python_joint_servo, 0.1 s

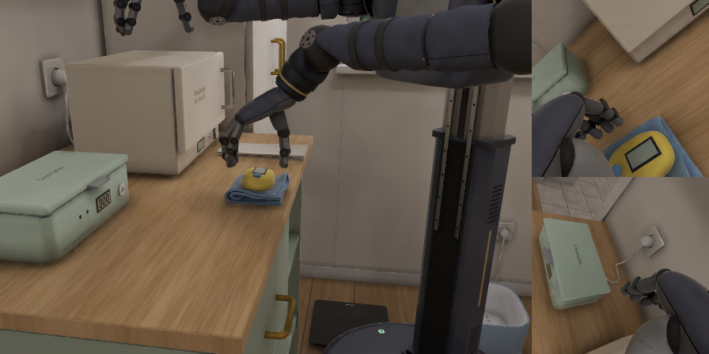R joints 81 42 -54 103 -121 98 -131, 583 -197 291, 0 0 -100, 100 0 0, 96, tips 15 -12 123, 21 106 124, 4 106 125, -13 107 122, -28 104 102. L joints 79 27 -95 111 50 -57 49, 479 -35 69, 1 0 -100, -71 71 -1, 75, tips 15 -3 125, 21 -93 126, 4 -93 126, -13 -92 122, -28 -94 108. Torso joints 737. Camera 968 681 329, -54 -77 -32, -82 58 0
right.servo_j([1.418, 0.727, -0.949, 1.802, -2.119, 1.712, -2.291])
right.gripper.move(0.096)
right.move_thumb(0.015, -0.012, 0.123)
right.move_index(0.021, 0.106, 0.124)
right.move_middle(0.004, 0.106, 0.125)
right.move_ring(-0.013, 0.107, 0.122)
right.move_little(-0.028, 0.104, 0.102)
left.servo_j([1.383, 0.465, -1.660, 1.930, 0.867, -0.998, 0.863])
left.gripper.move(0.075)
left.move_thumb(0.015, -0.003, 0.125)
left.move_index(0.021, -0.093, 0.126)
left.move_middle(0.004, -0.093, 0.126)
left.move_ring(-0.013, -0.092, 0.122)
left.move_little(-0.028, -0.094, 0.108)
torso.move(0.737)

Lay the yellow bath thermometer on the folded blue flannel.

right.servo_j([1.421, 0.726, -0.949, 1.802, -2.118, 1.715, -2.291])
left.servo_j([1.474, 0.499, -1.627, 2.002, 0.970, -1.049, 0.862])
left.gripper.move(0.082)
left.move_thumb(0.015, 0.002, 0.124)
left.move_index(0.021, -0.096, 0.125)
left.move_middle(0.004, -0.096, 0.126)
left.move_ring(-0.013, -0.096, 0.122)
left.move_little(-0.028, -0.097, 0.106)
torso.move(0.736)
